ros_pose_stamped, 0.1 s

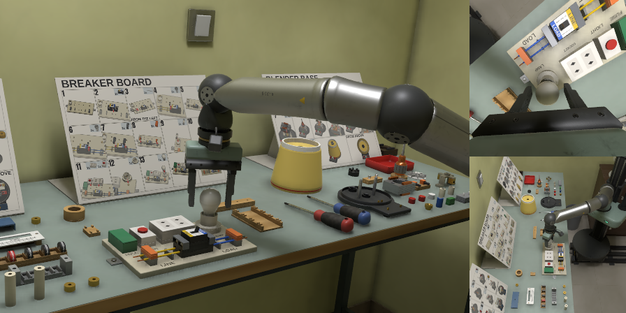R 702 -47 75, 0 0 -100, 98 20 0, 65. Camera 601 1122 500, 5 -96 -27, -99 -7 9
pose: {position: {x: 0.7016, y: -0.0473, z: 0.0754}, orientation: {x: -0.631, y: -0.776, z: 0.000, w: 0.003}}
gripper: {position: 0.0647}

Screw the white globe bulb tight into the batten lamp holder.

pose: {position: {x: 0.7016, y: -0.0473, z: 0.0754}, orientation: {x: -0.525, y: -0.851, z: 0.000, w: 0.003}}
